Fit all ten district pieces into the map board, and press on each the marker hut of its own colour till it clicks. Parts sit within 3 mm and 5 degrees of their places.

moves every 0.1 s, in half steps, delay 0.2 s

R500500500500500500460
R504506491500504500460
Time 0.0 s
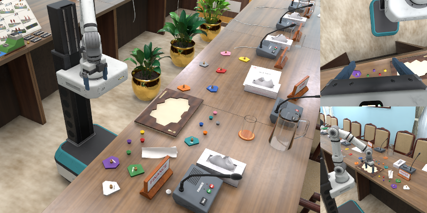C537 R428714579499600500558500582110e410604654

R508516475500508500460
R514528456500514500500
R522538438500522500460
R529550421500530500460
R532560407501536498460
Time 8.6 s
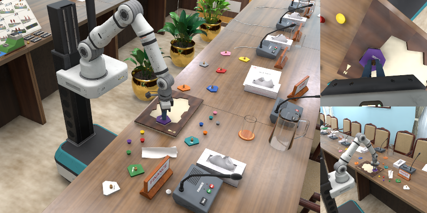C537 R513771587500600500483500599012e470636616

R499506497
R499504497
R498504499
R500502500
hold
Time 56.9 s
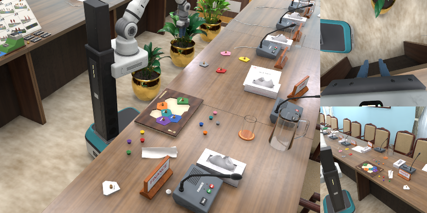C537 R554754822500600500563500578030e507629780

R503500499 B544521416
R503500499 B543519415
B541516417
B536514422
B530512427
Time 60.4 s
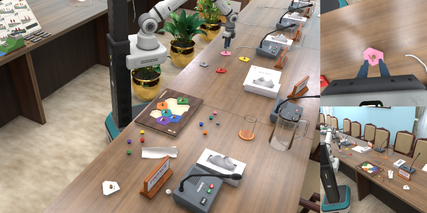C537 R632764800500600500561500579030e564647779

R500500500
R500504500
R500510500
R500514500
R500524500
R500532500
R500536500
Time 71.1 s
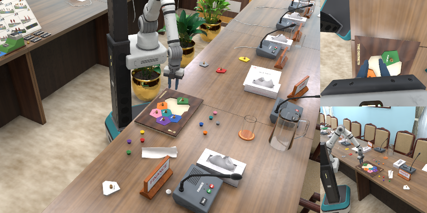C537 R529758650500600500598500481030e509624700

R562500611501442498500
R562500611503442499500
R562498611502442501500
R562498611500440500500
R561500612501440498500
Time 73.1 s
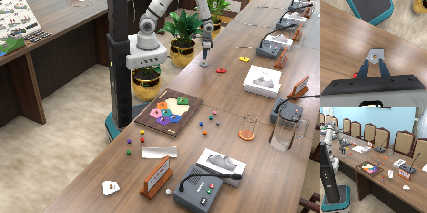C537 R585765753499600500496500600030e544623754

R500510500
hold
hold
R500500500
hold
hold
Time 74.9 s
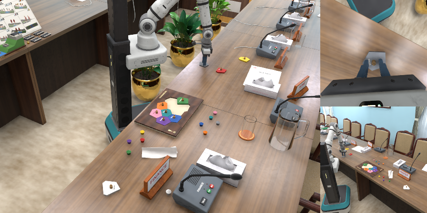C537 R586775753500600501495499600030e553630754

hold
hold
hold
hold
hold
hold
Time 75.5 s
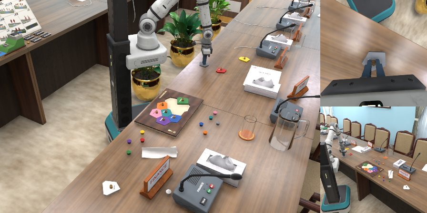C537 R586775753500600501495499600012e553630754

hold
R500482500498502499500
R499460497498504499500
R494438489500512500500
R488428471501524503500
R478434439499532502500
R464450409500538500500
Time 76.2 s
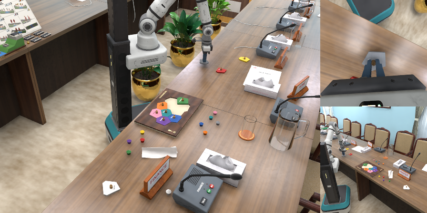C537 R585766752500600500502500600012e543622752

R457474391500542500500
R456490382500544500500
R455500379499546502500
R453500379497548501500
R453500379497550501500
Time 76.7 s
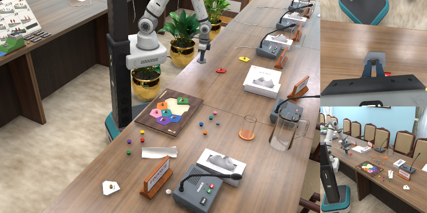C537 R576757726500600501537499593012e532617738

R455500379497552501500
R455502379499552502500
R453502379499552502500
R453502379498552499500
R455502379498552499500
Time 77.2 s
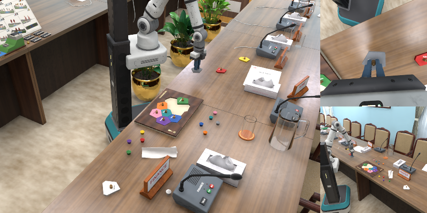C537 R564757695500600501575500566012e526619721

R455500379499552502500
R455502379499552502500
R453502379497552501500
R453502379497552501500
R455500379500550500500
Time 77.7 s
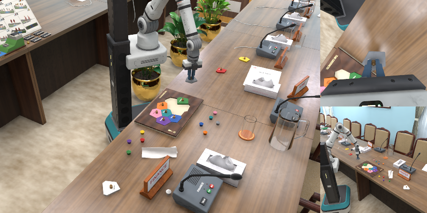C537 R552757663500600501597500525012e519624705

R456502377500548500500
R455502379499548502500
R454502381497546501500
R457504385498542499500
R461510392500538500500
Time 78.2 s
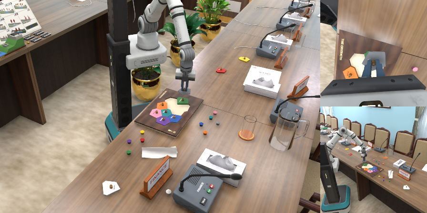C537 R540757632500600501598501480012e513634689

R465522412500532500500
R474534433497524501500
R486540462497516501500
R496540483498510499500
R500530496
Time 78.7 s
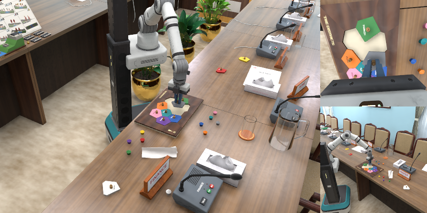C537 R531764608500600500587501452012e510647677

R500518500500502500500
R500510500
hold
hold
hold
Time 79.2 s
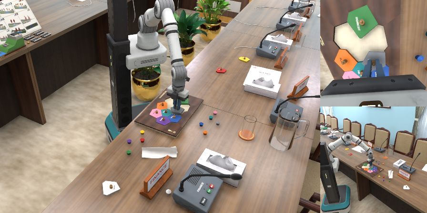C537 R531768607500600500586500449012e510650675

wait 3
R499502502
R500504500500498500500
R500504500
R500504500
R502506501
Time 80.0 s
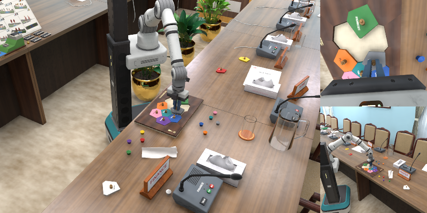C537 R531769607500600500587500450012e510650674

R500508500
R500510500
R500510500
R501508498
R501506498
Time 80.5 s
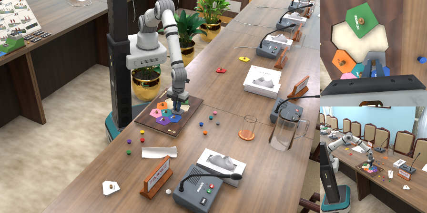C537 R531771607500600500587500450012e511652674

hold
hold
R500502500500500500518
hold
hold
R500500500
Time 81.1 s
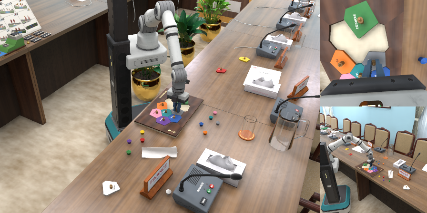C537 R531772607500600500587500450012e511652673

hold
hold
hold
hold
R500480500
R501460503
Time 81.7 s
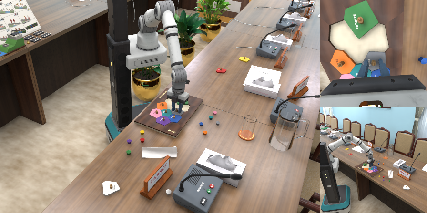C537 R531772607500600500587500450030e511652673

R511442515500492500500
R524438536500482500500
R544452566500472500500
R561472593500466500500
R571490606500462500500
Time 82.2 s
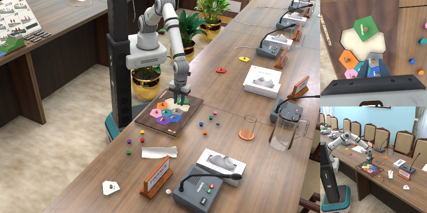C537 R536759614500600500592500461030e512642681

R573496611500460500500
R571498610502458501500
R571500610502456501500
R574500609500454500500
R573500611500454500500
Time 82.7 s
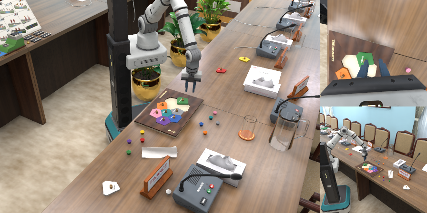C537 R555758643500600500600500497030e522631696

R571498610503452499500
R572500608503452499500
R574500609501452498500
R573500611500452500500
R571498610500452500500
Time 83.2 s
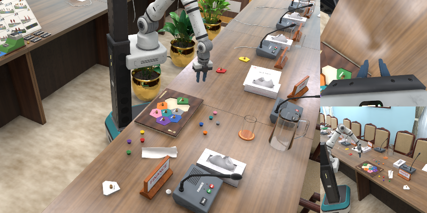C537 R573758672500600500592500539030e532627711

R572500608502454501500
R574500609503454499500
R574500609503454499500
R574500609501456498500
R572500608500458500500
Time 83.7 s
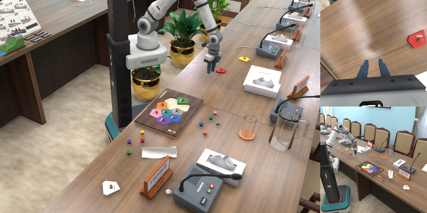C537 R592758701500600500567500574030e542626727

R571502606500462500500
R565504599503464499500
R556514584503470499500
R546524567501476498500
R530532543500484500500
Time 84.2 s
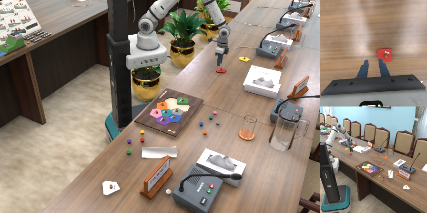C537 R609759727500600500538500592030e551630741

R514534523502488501500
R505528509
R502518501501498498500
R500508500
R498504499
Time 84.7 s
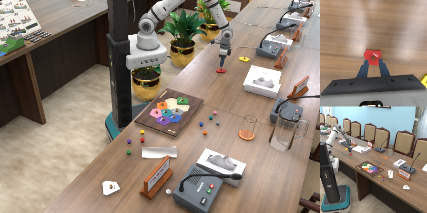C537 R613767734500600500529500596030e557635743

hold
hold
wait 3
R501506498
R501512498
R501520498
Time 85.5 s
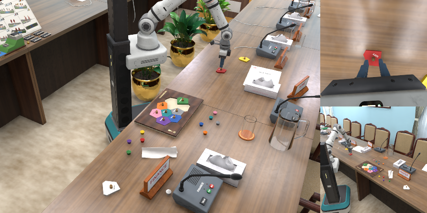C537 R613767734500600500529500596030e557636743

R501524498
R500524500
R500522500
R500516500
R500510500
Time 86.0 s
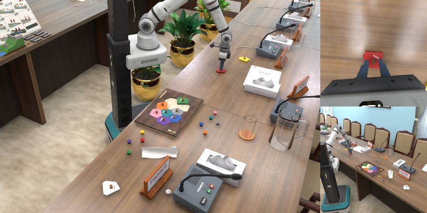C537 R614774733500600500529500596030e561639742

hold
hold
R498500499500500500470
hold
hold
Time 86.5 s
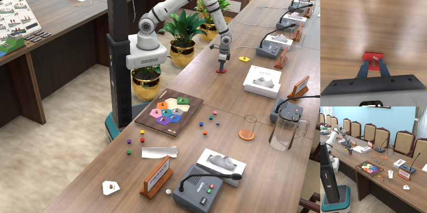C537 R614775733500600500529500596030e561640742

hold
hold
hold
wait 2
R500480500
R499460497
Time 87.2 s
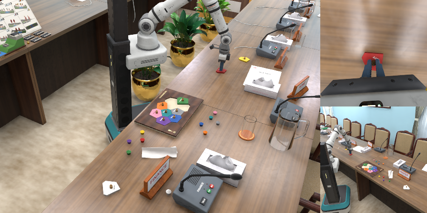C537 R613775733500600500529500596012e561640742

R491438490500496500500
R480430476500494500500
R459434448500492500500
R439450422500490500500
R427474406500490500500
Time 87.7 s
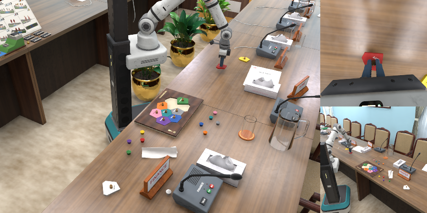C537 R611762730500600500526500596012e551630740

R423492400499488502500
R421500400499488502500
R419500399499488502500
R419500399498488499500
R421500398498488499500
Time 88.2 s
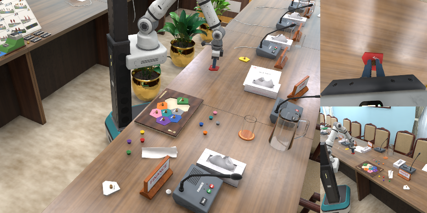C537 R589757702500600501515499599012e539624727

R421500400497486501500
R421500400499486502500
R419500399499486502500
R420502397497488501500
R421502398497488501500
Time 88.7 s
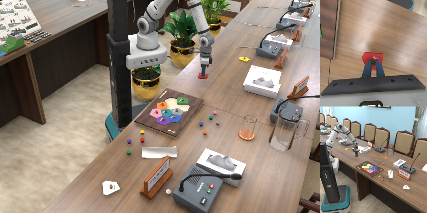C537 R570757678500600501504499600012e528624713

R421500400499486502500
R420500397500486500500
R420500397498488499500
R421500398497488501500
R423500400497488501500
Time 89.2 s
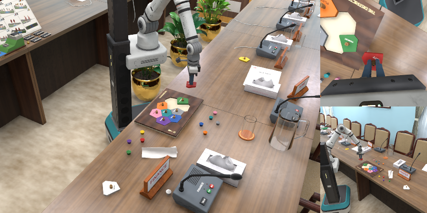C537 R550757652501600501492499600012e517627700

R424506403499490502500
R428510409499492502500
R441522423499492502500
R457534443498494499500
R475542468498496499500
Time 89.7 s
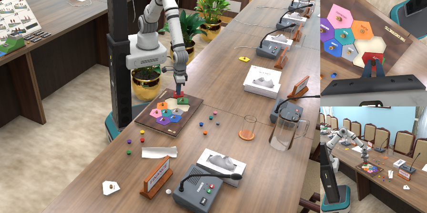C537 R529759625500600501483499598012e508635686

R488540486
R499528497499498502500
R500518500
R502508501
R500504500
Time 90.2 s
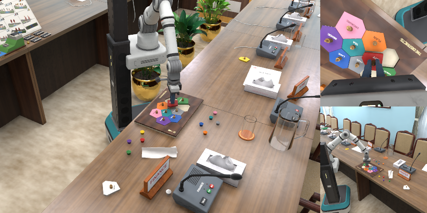C537 R525768620500600500480500598012e507641680

hold
hold
R502500501
hold
hold
hold
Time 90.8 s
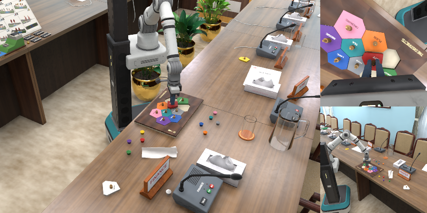C537 R525768620500600500480500598012e508641680

R500502500
hold
R500504500
R500504500
R500506500
R500508500
R500510500
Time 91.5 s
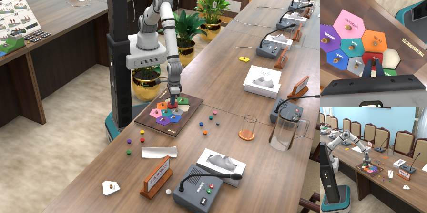C537 R525769620500600500480500598012e508642680

R500510500
R500508500
hold
R500502500
hold
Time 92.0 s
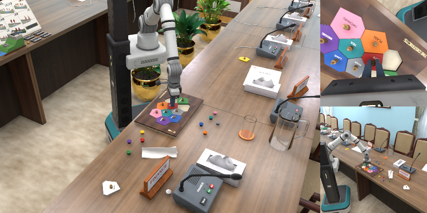C537 R525772620500600500480500598012e508643679

hold
R500500500500500500518
hold
hold
hold
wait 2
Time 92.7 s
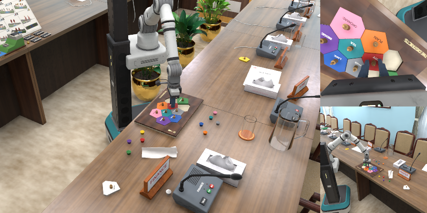C537 R525772620500600500480500598030e508644679

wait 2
R500482500
R503464503
R512444514
R525438528
R549450553
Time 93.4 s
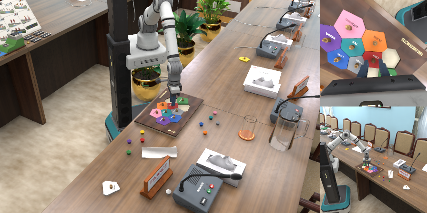C537 R526765621500600500480500598030e508639682

R569472579
R581488590
R584496594
R584500594
R584500594
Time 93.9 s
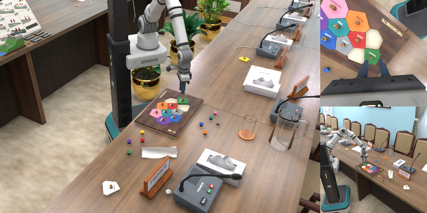C537 R544758641499600500480500598030e516630695

R582500593501498498500
R582500593
R582500593
R584498594
R585498592
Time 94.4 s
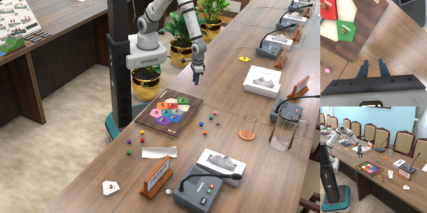C537 R565758666500600499479501598030e527626708

R585500592
R582502593
R582502593
R584500594
R585498592
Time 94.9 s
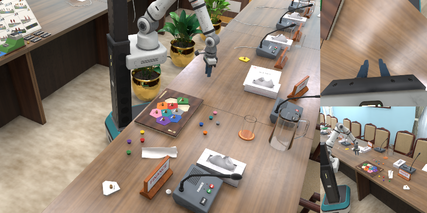C537 R587758691500600499479501598030e539626721

R584500594
R585500592503498499500
R585500592
R583500591
R582500593
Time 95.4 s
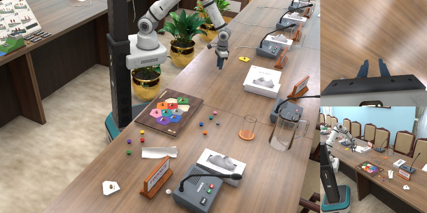C537 R609758715500600500479500598030e550630734

R584500594
R584500594
R582500593
R582500593500498500500
R582500593
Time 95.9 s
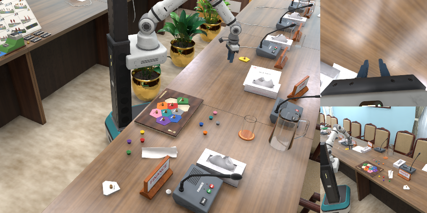C537 R631758740500600500479500598030e561639747

R584500594
R583500591
R580504588
R574508583
R563516572
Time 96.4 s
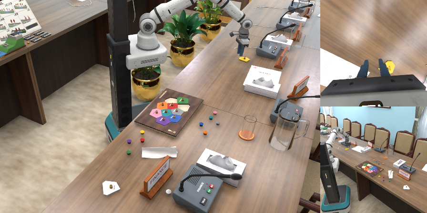C537 R652758764500600499478501598030e572654760

R550524558
R533532535
R518532519
R507526505
R500516500
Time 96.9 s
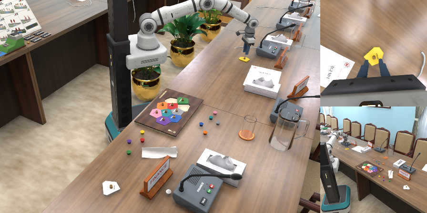C537 R664765778500600499478501598030e579670767

R498508499
R500504500
R500502500
hold
hold
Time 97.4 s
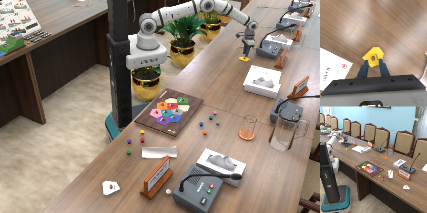C537 R664767778500600499478501598030e579672767

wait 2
R500506500
R499512497
R499518497
R499522497
R498522499
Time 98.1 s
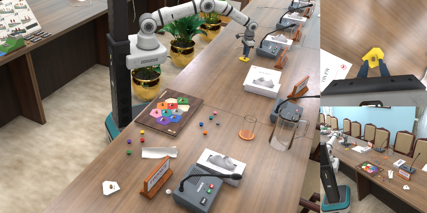C537 R664770777500600499478501598030e580673767

R500520500
R500514500
R500510500
hold
hold
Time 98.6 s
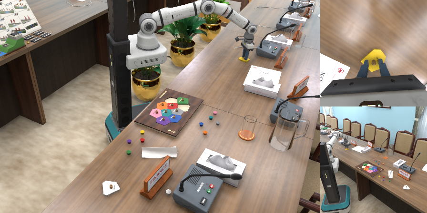C537 R664775777500600499478501598030e581676767

R500498500502500501470
hold
hold
hold
hold
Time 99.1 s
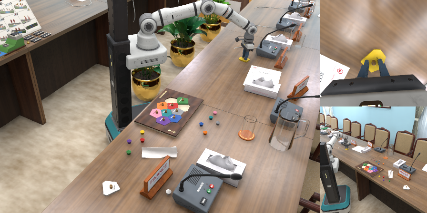C537 R664775777500600500478500598014e581676767

hold
hold
hold
R500482500
R497462501498498499500
R489438506498492499500
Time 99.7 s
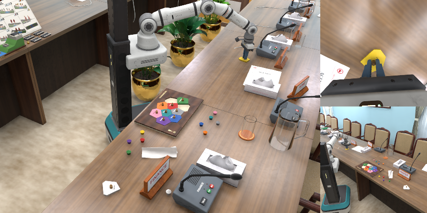C537 R664774777500600500478500598012e580675767

R474430515500484500500
R447438534500474500500
R417454552500466500500
R400474562500460500500
R395486564501458503500
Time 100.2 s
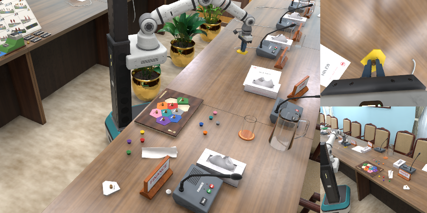C537 R650758786501600500457501591012e572656770

R394494566501458503500
R394494566500456500500
R392494565500454500500
R392494565499454502500
R394494566499456502500
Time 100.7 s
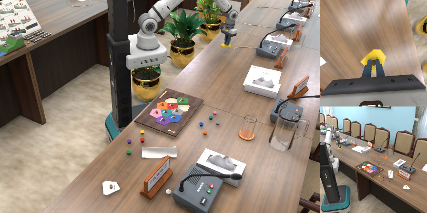C537 R622756803501600500425500566012e557638779

R394494566500454500500
R395494564502454501500
R394494566502456501500
R394494566499458502500
R395494564499458502500
